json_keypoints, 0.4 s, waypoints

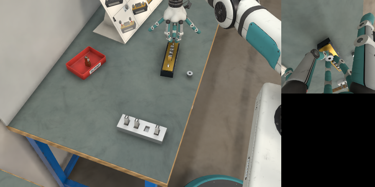R 506 -520 932, -11 21 -97, -20 95 22, 22, tips 0 -11 146, 110 -36 132, 13 19 150, -14 19 150, -113 -37 129. Base. Camera 305 443 1783, 21 -57 -80, -94 -35 0
{"arm": {"points": [518.8, -544.6, 1048.4, 509.9, -540.1, 926.9, 501.2, -499.9, 936.4], "thumb": [0.0, -11.2, 145.8], "index": [110.4, -35.7, 131.5], "middle": [13.4, 18.9, 150.3], "ring": [-13.6, 18.5, 149.8], "little": [-113.0, -36.9, 128.9]}, "base": [0.0, 0.0, 0.000]}

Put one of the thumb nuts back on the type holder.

{"arm": {"points": [518.5, -544.5, 1045.3, 508.0, -532.8, 925.5, 502.4, -506.7, 931.7], "thumb": [0.0, -4.5, 142.2], "index": [114.5, -37.0, 127.3], "middle": [9.9, 13.7, 147.1], "ring": [-11.4, 14.2, 148.1], "little": [-113.2, -37.1, 128.8]}}
